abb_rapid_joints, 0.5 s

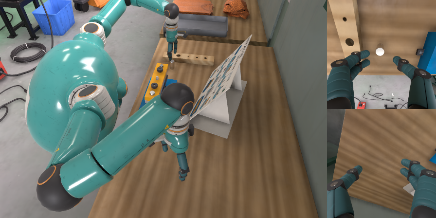R joints 127 130 -77 121 115 -110 -74, 285 -464 213, 0 -1 -100, -11 99 -1, 86, tips 0 -52 145, 12 51 147, -12 51 147. L joints 112 84 -78 114 -77 87 -61, 464 259 96, 2 -1 -100, -45 -89 0, 51, tips 0 35 146, 12 -34 146, -12 -33 147. Torso joints 406. Base. Camera 178 -807 784, 15 69 -71, 97 -23 -1
T_ROB_R: MoveAbsJ [127.2,129.8,-77.4,121.2,114.5,-109.8,-73.7], vmax, fine, tool0;
T_ROB_R: g_MoveTo 86.2;
T_ROB_R: Set_thumb [0.0,-52.3,145.5];
T_ROB_R: Set_index [11.5,50.9,146.7];
T_ROB_R: Set_middle [-11.5,51.0,146.7];
T_ROB_L: MoveAbsJ [111.9,83.9,-78.1,114.1,-77.1,86.6,-61.5], vmax, fine, tool0;
T_ROB_L: g_MoveTo 51.0;
T_ROB_L: Set_thumb [0.0,34.5,145.5];
T_ROB_L: Set_index [11.5,-33.6,146.5];
T_ROB_L: Set_middle [-11.5,-33.5,146.5];
Set_torso [406.2];
Set_base [0.0,0.0,0.0];

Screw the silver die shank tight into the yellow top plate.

T_ROB_R: g_MoveTo 86.6;
T_ROB_R: Set_thumb [0.0,-52.5,145.4];
T_ROB_R: Set_index [11.5,51.3,146.7];
T_ROB_R: Set_middle [-11.5,51.3,146.7];
T_ROB_L: MoveAbsJ [107.8,82.4,-79.5,113.8,-80.4,83.2,-61.5], vmax, fine, tool0;
T_ROB_L: g_MoveTo 33.0;
T_ROB_L: Set_thumb [0.0,24.9,145.6];
T_ROB_L: Set_index [11.5,-24.3,146.5];
T_ROB_L: Set_middle [-11.5,-24.0,146.6];
Set_base [0.0,-0.1,0.0];
